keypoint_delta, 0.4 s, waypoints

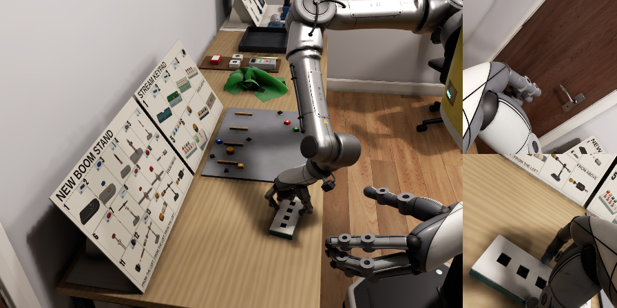R 124 769 820, 1 100 -3, -93 2 37, 31, tips 14 18 124, 17 82 124, 7 48 68, -11 46 60. L 154 406 420, -79 20 58, 57 -10 82, 104, tips 9 10 133, 25 -112 135, 6 -113 135, -11 -113 131. Base. Camera 794, -2 58 82, 100 3 0

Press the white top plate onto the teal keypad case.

R500500500505500498495500503t499495505i500506505m500499502r500499502 L500500500 B500500500
